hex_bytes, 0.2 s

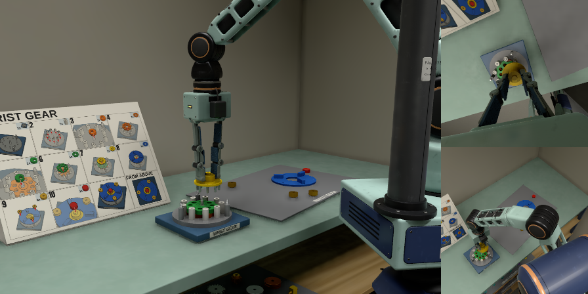R -29 257 1021, 1 100 0, 79 0 61, 30. Base. Camera 386, 0 19 98, 100 0 0

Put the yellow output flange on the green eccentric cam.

7CD72B846800800800D1D800800800
